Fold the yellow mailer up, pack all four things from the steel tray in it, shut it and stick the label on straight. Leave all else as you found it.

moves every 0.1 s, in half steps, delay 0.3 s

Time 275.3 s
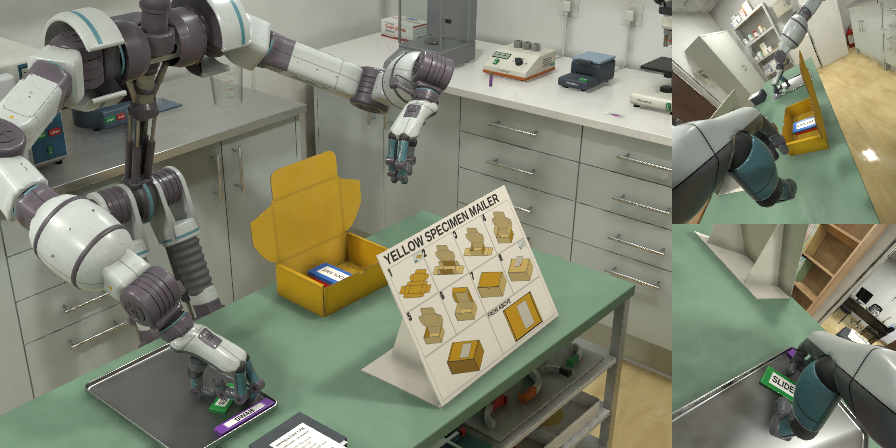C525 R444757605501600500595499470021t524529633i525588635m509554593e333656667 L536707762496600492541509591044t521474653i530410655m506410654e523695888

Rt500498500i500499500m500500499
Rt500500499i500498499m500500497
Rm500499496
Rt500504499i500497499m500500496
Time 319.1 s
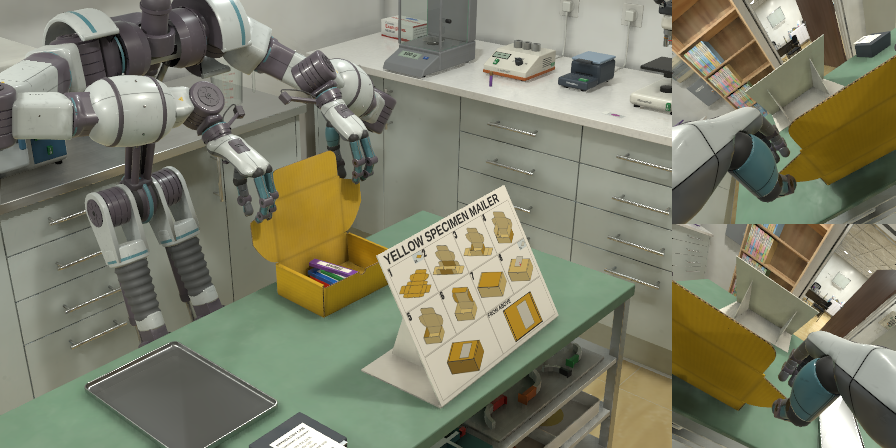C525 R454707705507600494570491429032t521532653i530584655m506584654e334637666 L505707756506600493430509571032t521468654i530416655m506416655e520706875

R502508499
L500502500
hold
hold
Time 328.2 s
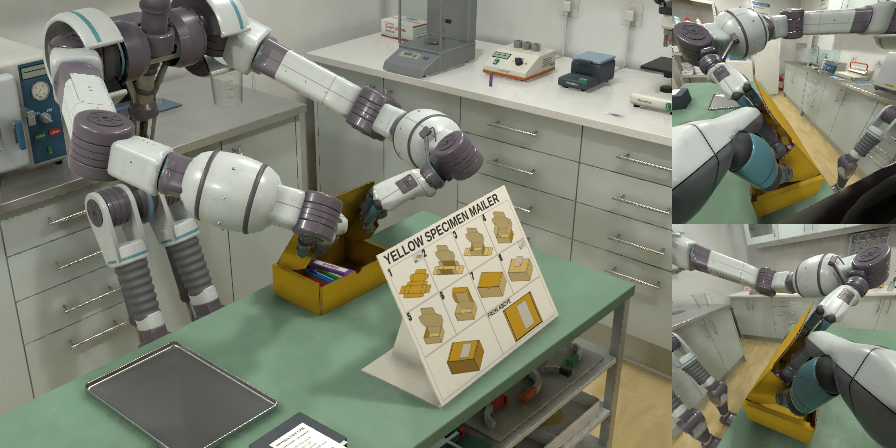C525 R481723694458581542566495575000t521547653i530565654m506567654e385654672 L516722728459581542576505565000t522452653i530434655m506435654e521691823

R512528489518500517500e552556528 L511530488518500519500e482490447
R512528489517498518500e553544529 L511530488518500517500e486486450
R512520492514498514500 L509524492513500513500e488484457
R507514496511500512500 L506516494511500509500e486484461
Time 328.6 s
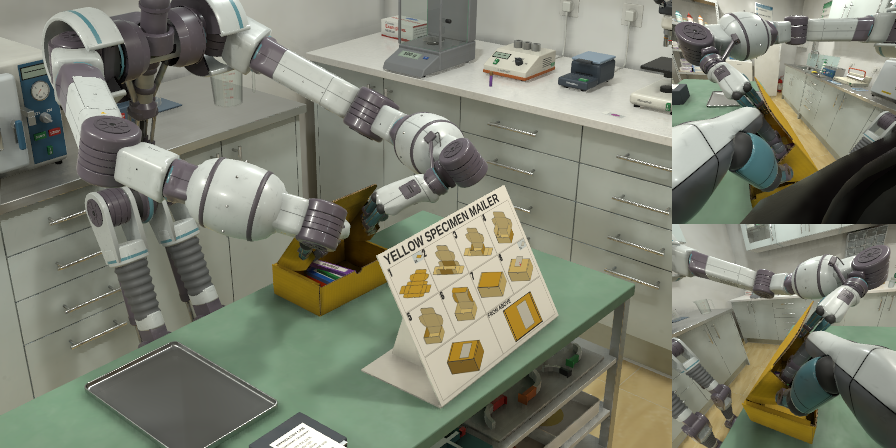C525 R482725693453575548566494575000t521547653i529565654m506567654e390661676 L517725727452574547575506566000t522452653i530434655m506435654e519690816

R503510498508500509500 L503512498507502507500e489488469
R502510499504498507500 L502510499506502506500
R502508499502498503500
R502502499501500502500 Lt500483494i499513495m500502500
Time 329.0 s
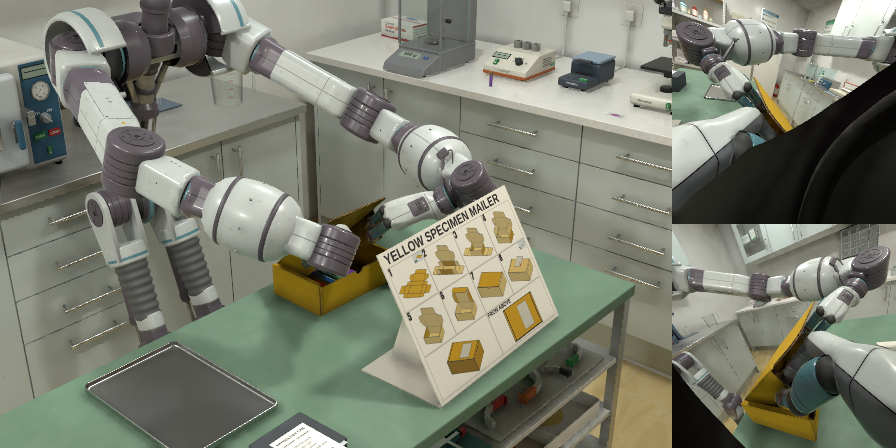C525 R483728691447566554567493574000t521547653i529565654m506567654e398666680 L518728726447566553574507566000t523452653i530434655m506435654e516687809

L500502500
hold
hold
hold
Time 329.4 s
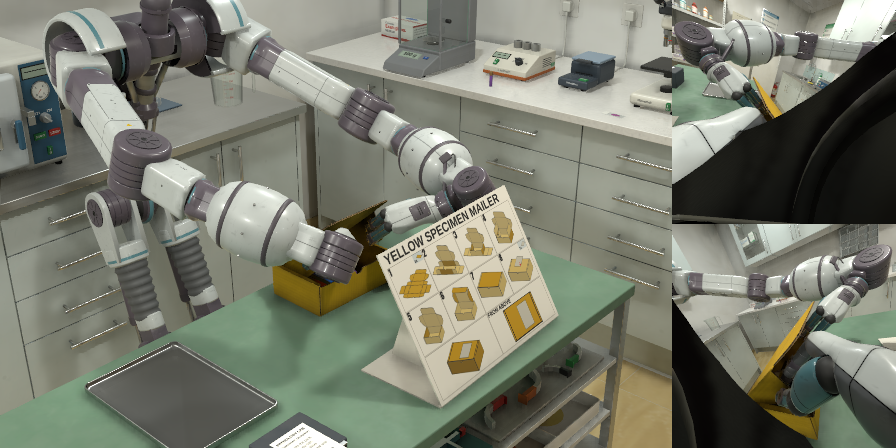C525 R483729691446564554567493574000t521547653i529565654m506567654e400668681 L518729726446564554575507566000t522452653i530434655m505435655e516687807

Rt501510497i500492497
Rt500502500i500499500m500499500
Rt500499500i500501500m500501500
hold
Rt500500499i500501500m500502500
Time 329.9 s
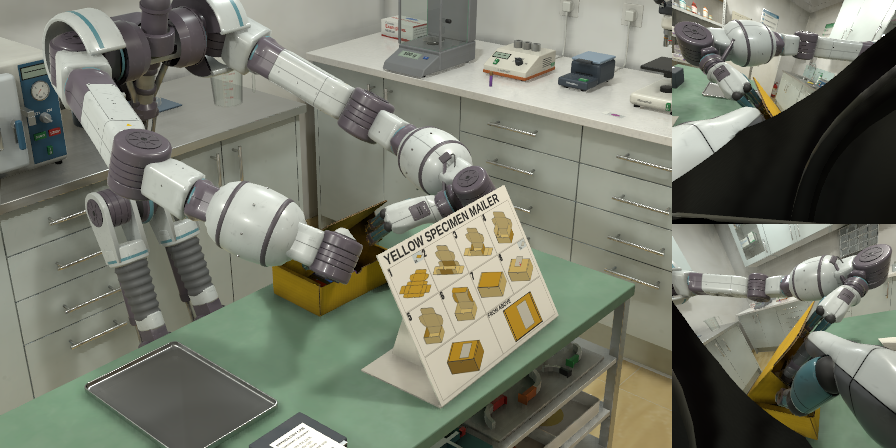C525 R483729691446564554567493574000t521547653i530565654m506567654e400668681 L518729726446564554575507566000t522452653i530434655m505435655e516687807

Rt500500499i500501500m500502500
Rt501497499i500504500m500505500
Rt501493500i500510500m500508500
Rt501492500i500510500m500508500
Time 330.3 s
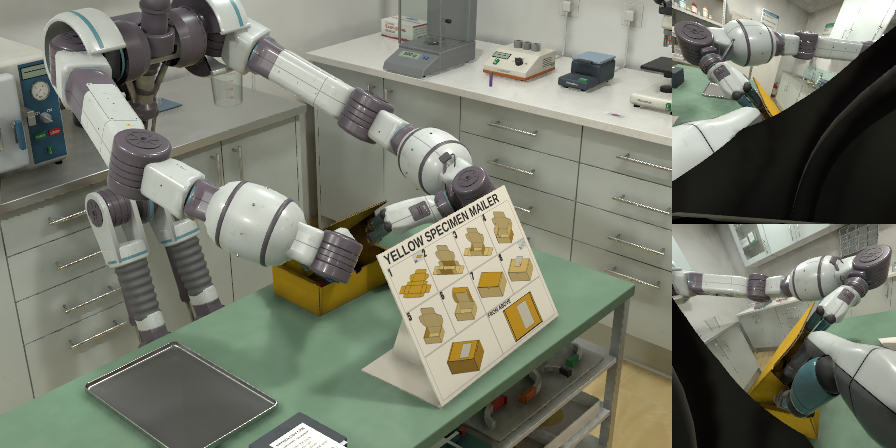C525 R483729691446564554567493574003t521544653i530567655m506568654e400668681 L518729726446564554575507566000t522452653i530434655m505435655e516687807

Rt500494500
Rt500499500
Rt500502500
hold
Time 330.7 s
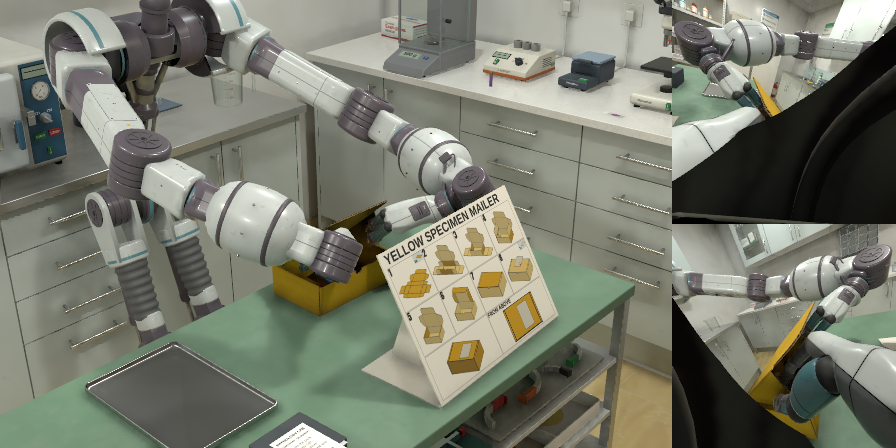C525 R483729691446564554567493574020t522536653i530576654m506577654e400668681 L518729726446564554575507566000t522452653i530434655m505435655e516687807

Rt500502500
R503498498
R507494493
R512488489
R516486484
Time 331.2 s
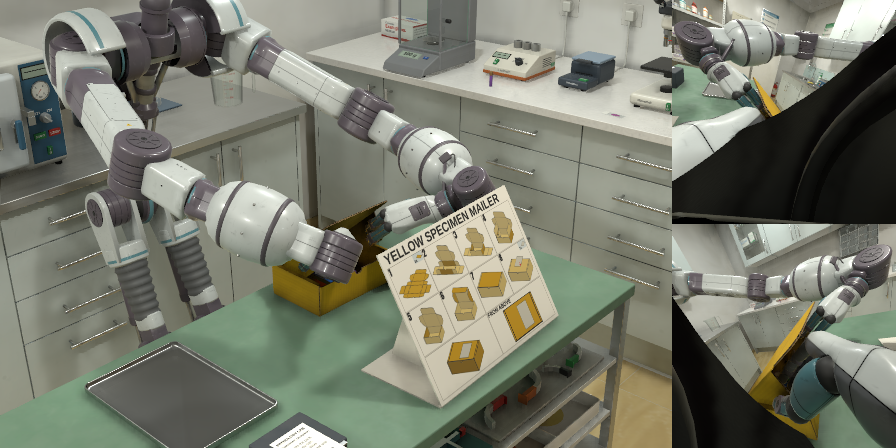C525 R483729691446564554567493574020t522537653i530578654m506578654e400668681 L518729726446564554575507566000t522452653i530434655m505435655e516687807

R518484481
R517486479
R514488478
R508490480 Lt499484494m501503498
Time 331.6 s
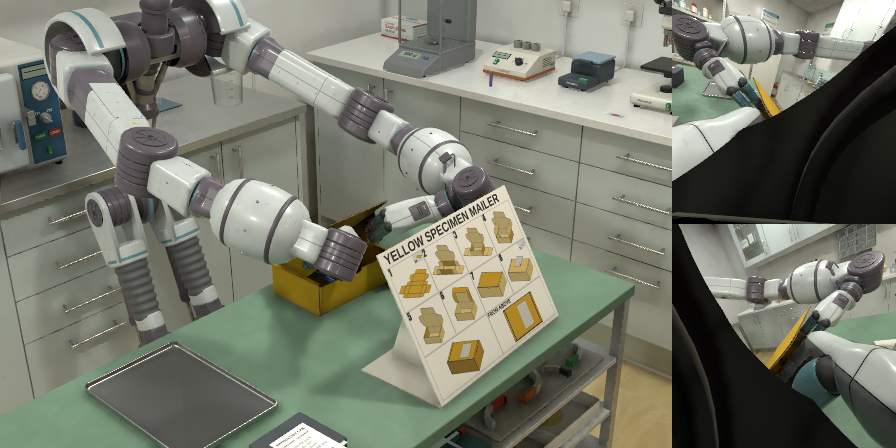C525 R486726688446564555567493574020t522538653i530578654m506578654e405667684 L518729726446564554575507566000t522452653i530434655m505435655e516687807

R500492478
R488496479499500498500
R478500474496500498500
R467502469495502496500e467488476
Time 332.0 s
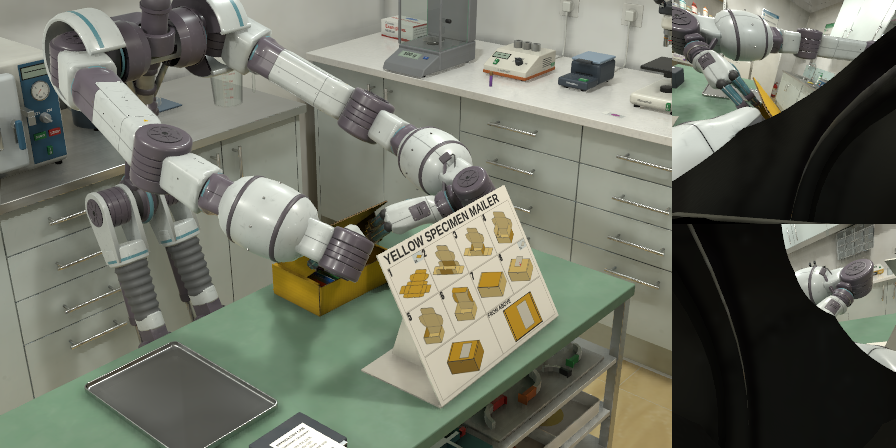C525 R488724684446564555567493574020t522538653i530578654m506578654e410667687 L518729726446564554575507566000t522452653i530434655m506435654e516687807

R465502466497502495500e462486475
R467500465496504493500e459488474
R469502468494504492500e456492474
R473496467494504484500e444488470 L500500500500500500500
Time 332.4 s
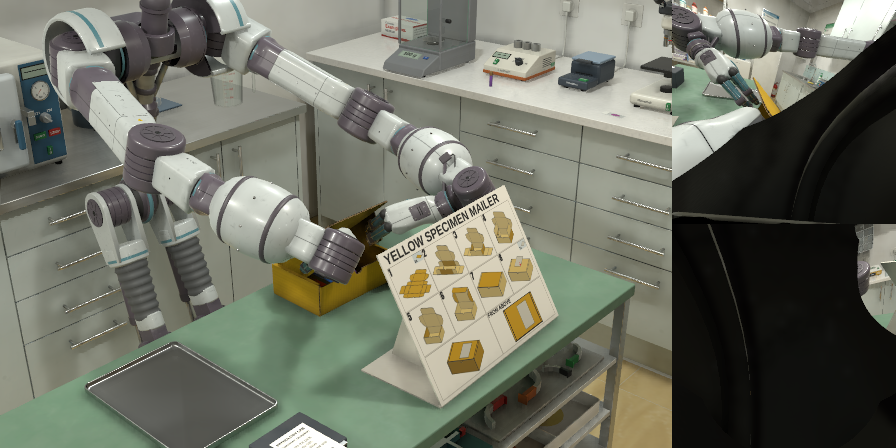C525 R483724678448567553567493574020t522538653i530578654m506578654e404665683 L518729726446564554575507566000t522452653i530434655m506435654e515687807

R474494469497506478500e437490467
R474494469497506473500
R476488468494508470500
R477486469495508467500e419506472
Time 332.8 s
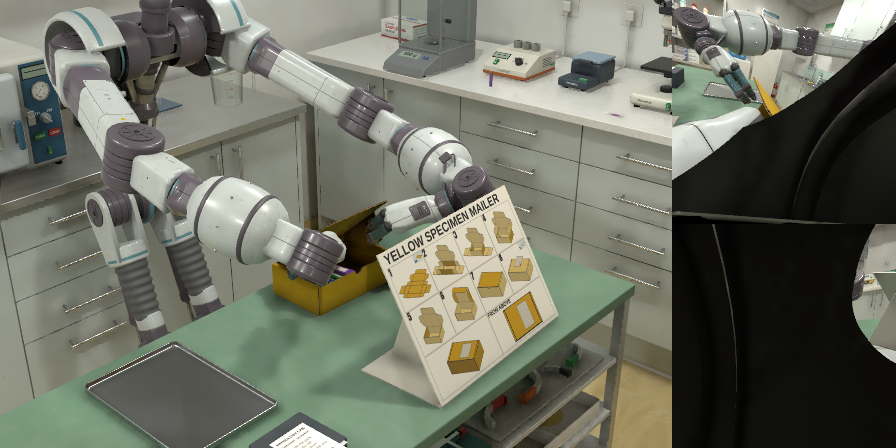C525 R477724672457573552569489572020t522538653i530578654m506578654e394663678 L518729726446564554575507566000t522452653i530434655m506435654e515687807

R479488476496508469500e420518477
R485488481496508469500e423520482
R491488489498510468500e423522486
R493486497497512466500e421526490
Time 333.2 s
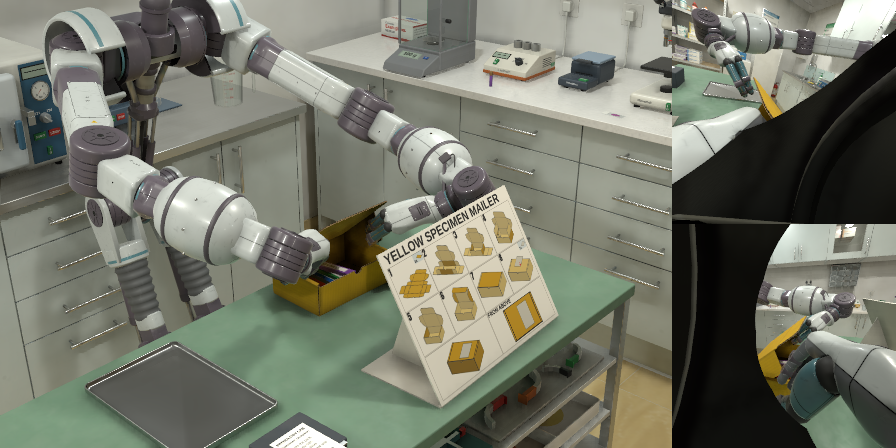C525 R474722666476583551569477569020t522538653i530578654m506578654e379664672 L518729726446564554575507566000t522452653i530434655m506434654e515687807

R495484503497512466500e420524491
R496480508498514465500
R496478512499514467500
R497476514498514465500e422532502
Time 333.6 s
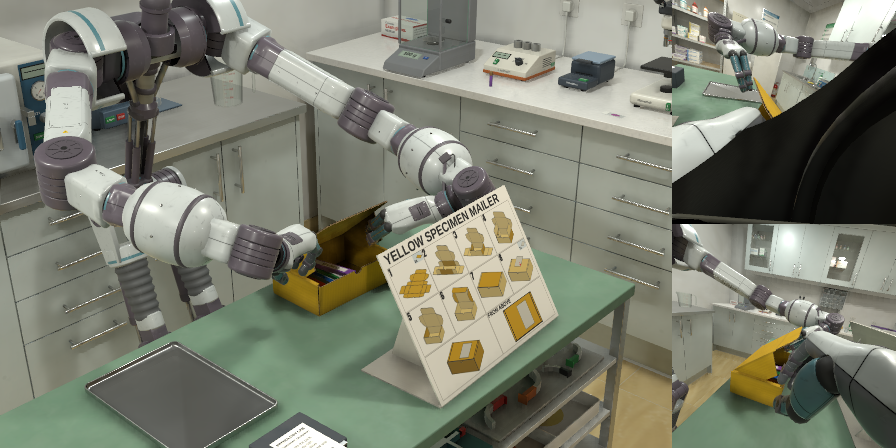C525 R473719664499587549567464565020t522538653i530578654m506578654e363668669 L518729726446564554575507566000t522452653i530434655m506434654e515687807

R499474513498514465500e428540507
R496480512499514467500
R498484511500512471500
R499490510499510474500e456536513
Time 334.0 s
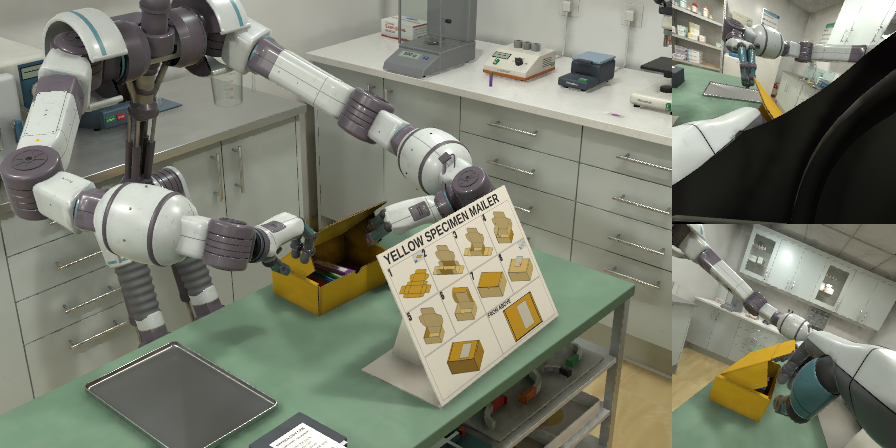C525 R474714667524585546562450560020t522538653i530578654m506578654e348673669 L518729726446564554575507566000t522452653i530434655m506434654e515687807

R499494506499508481500e468540514
R498500504501504490500
hold
hold
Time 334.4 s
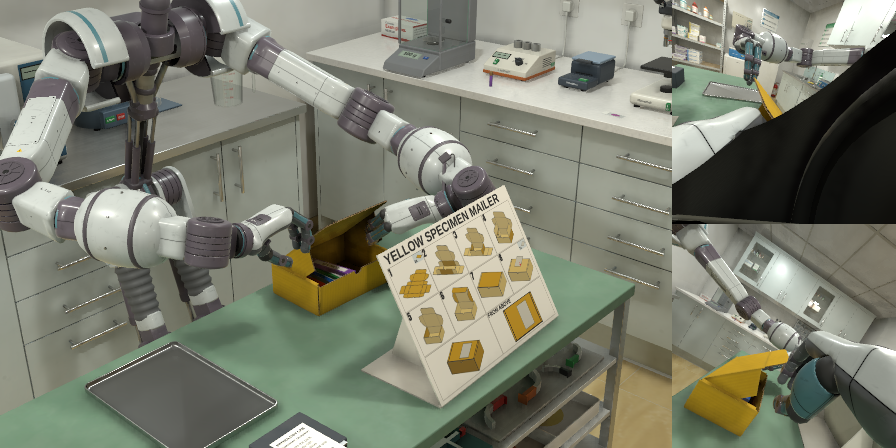C525 R474711668542580543557440556020t522538653i530578654m506578654e338680671 L518729726446564554575507566000t522452653i530434655m506434654e516687807

hold
Ri500501500
Rt511505501i501512502m500504501
Rt541522494i503544499m499521506
Rt559544476i505574484m499559503
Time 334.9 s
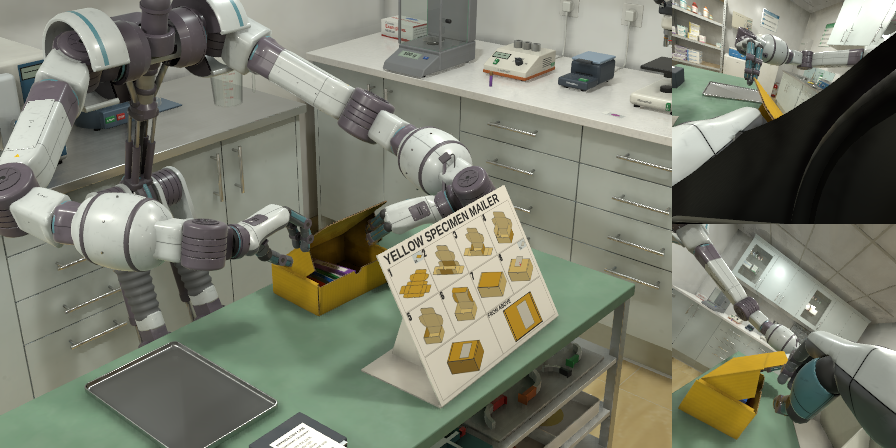C525 R474711669543579543556439556020t522538653i530579655m506578654e337681672 L518729726446564554575507566000t522452653i530434655m506434654e516687807

Rt549561457i506573472m500590482
Rt514565448i504547472m501580468
Rt488548461i502521483
Rt488522482i501510491m501511492
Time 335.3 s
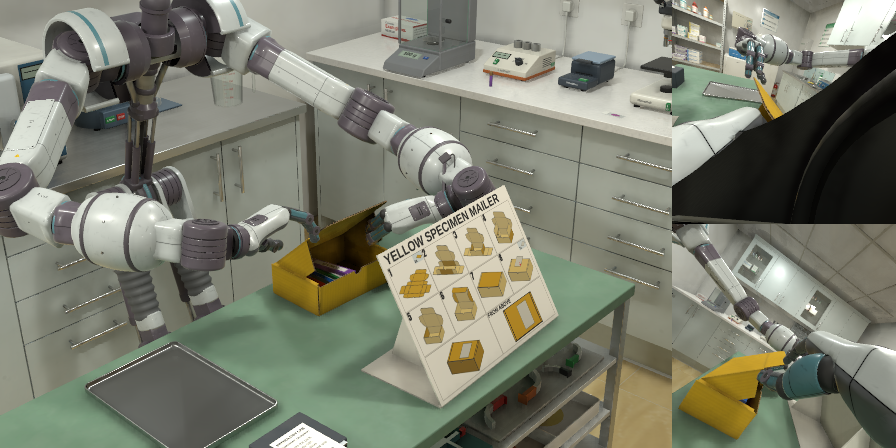C525 R474711669543579543556439556046t585580631i535652642m505641657e337681672 L518729726446564554575507566000t522452653i530434655m506434654e516687807

Rt490506498i501502498m500493507
Rt494495509i502488510m500448526
Rt489484517i503474520m501389504
Rt481477519i503469521m501382447
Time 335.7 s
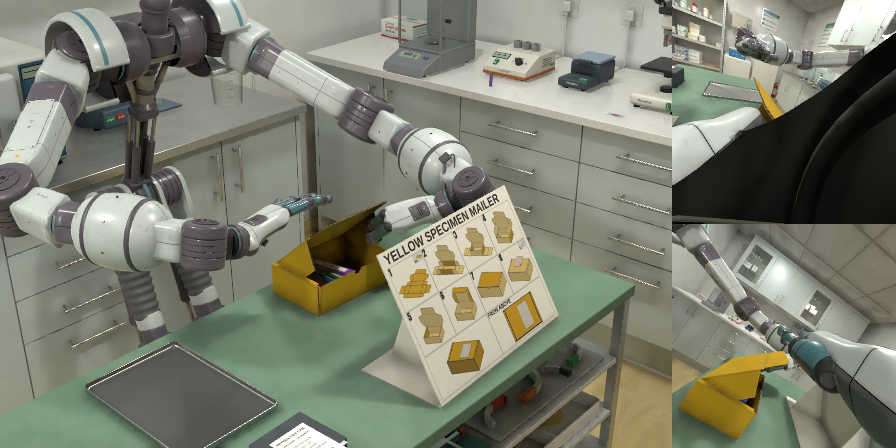C525 R474711669543579543556439556032t577625594i537674624m506681635e337681672 L518729726446564554575507566000t522452653i530434655m506434654e516687807

Rt476481512m501428427
Rt482488505i500487507
Rt490495501
Rt498496501m500501493
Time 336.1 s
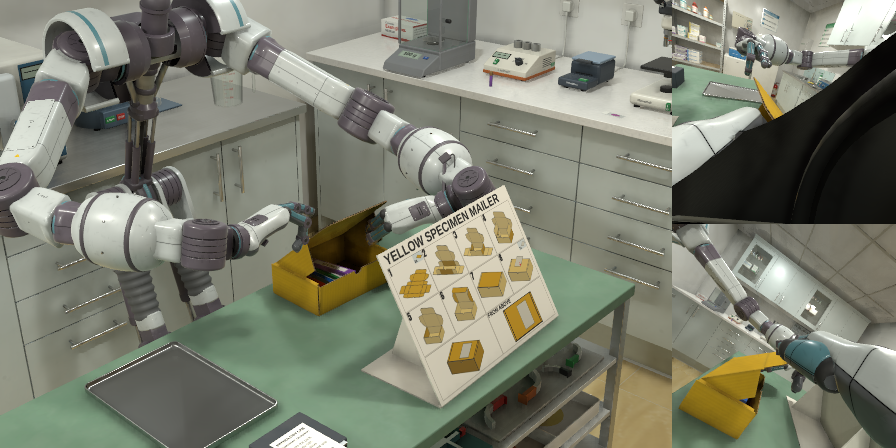C525 R474711669543579543556439556000t554604615i541642647m507550600e337681672 L518729726446564554575507566000t522452653i530434655m506434654e516687807

Rt500496502i500499500 Lt500484494i499514494m500502499
R507500503t501497501m500501497
R514502510t499498500
R525504519
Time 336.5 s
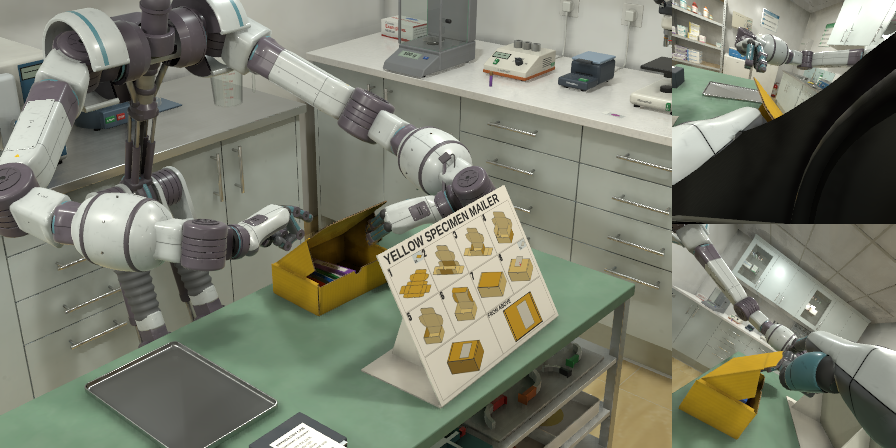C525 R474711669543579543556439556000t545598617i540636650m508549581e337681672 L518729726446564554575507566000t522452653i530434655m506434654e516687807

R532506527
R532506527
R529506522
R526510514e518502502
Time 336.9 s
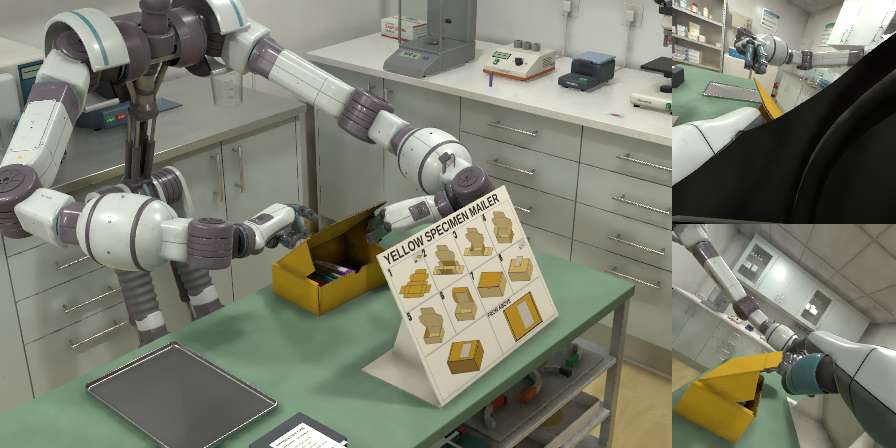C525 R478712672543579543556439556000t544596617i540636649m508550580e340683672 L518729726446564554575507566000t522452653i529434655m506434654e516687807

R523514506
R518514498
R513514498
R509508499
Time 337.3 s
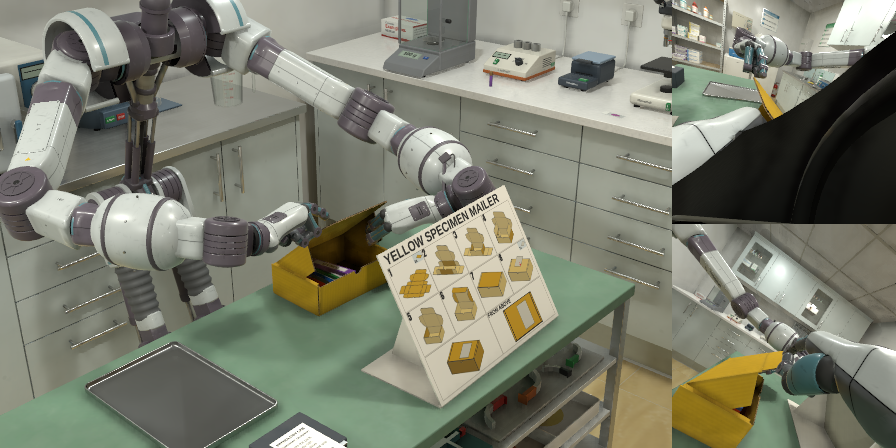C525 R484714675543579543556439556000t544596617i540636649m508550580e345684672 L518729726446564554575507566000t522452653i529434655m506434654e515687807

hold
hold
hold
R497500499 Lt500487495i500512495
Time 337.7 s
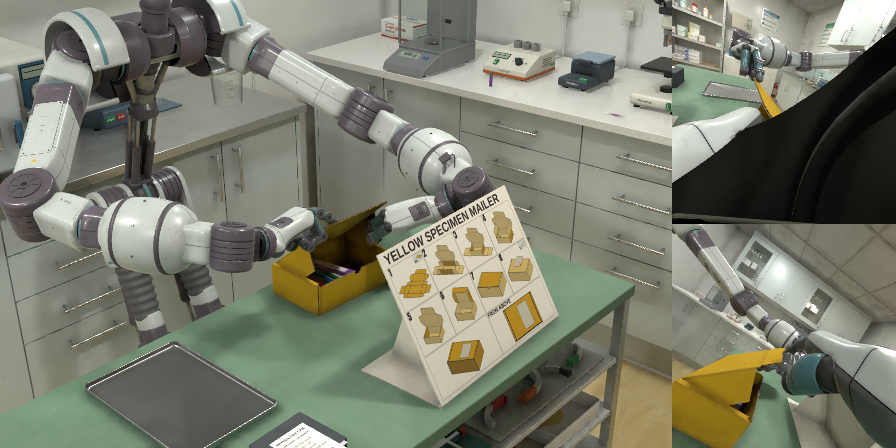C525 R486716675543579543556439556000t544596617i540636649m508550580e347685673 L518729726446564554575507566000t522452653i529434655m506434654e515687807

R497502499 Lt500494498i500505498m500501499
R496502501 Lt500501500i500499500m500499500
R497502502
R498502501 Lm500499500
Lt499500500i500499500m500499500
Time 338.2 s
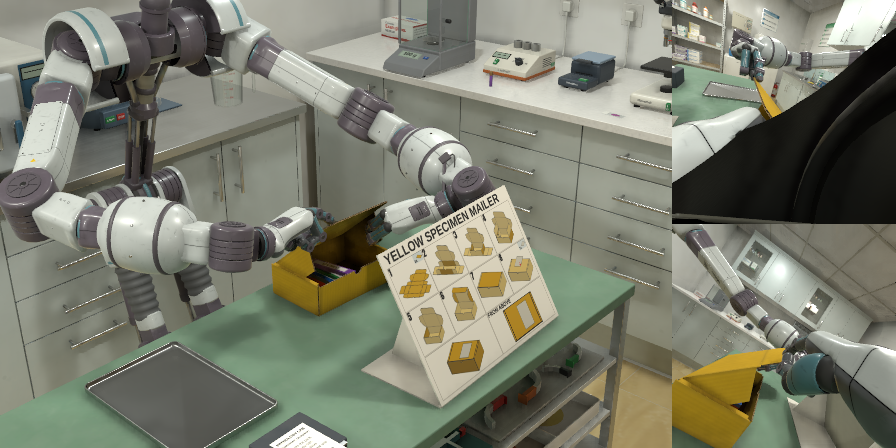C525 R485716675543579543556439556000t544596617i540636649m508550580e346685673 L518729726446564554575507566000t522453653i529433655m506434654e515687807

L500500500t500502500i500498500m500497500
Lt500506500i500493500m500493500
Lt500511500i500490500m500490500
Lt500507500i500492500
Lt500503500
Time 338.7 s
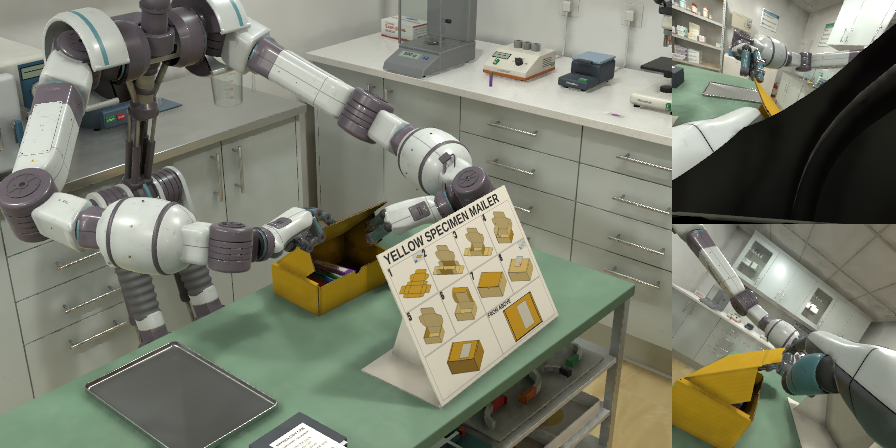C525 R485716675543579543556439556000t544596617i540636649m508550580e346685673 L518729726446564554575507566004t522455653i529430655m506431654e515687807

Lt500499500m500498500
L502498499498494504500t500502500i501498500m500496500
L504496499494488506500t500501500m500498500
L506496498492484510500t500504500i500496500m500495500
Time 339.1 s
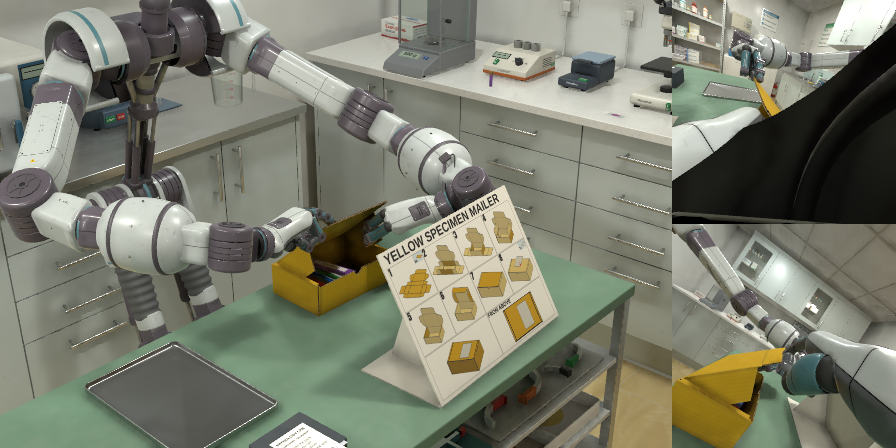C525 R485716675543579543556439556000t544596617i540636649m508550580e346685673 L518729726446564554575507566021t522463653i529421655m506422654e515687807

L508496497490482514500t500502500i500498500m500498500
L508496494490480514500t500505500i500496500m500496500
L511496495490480514500t500502500i500498500m500499500
L512492497490480514500t500504500i500496500m500496500
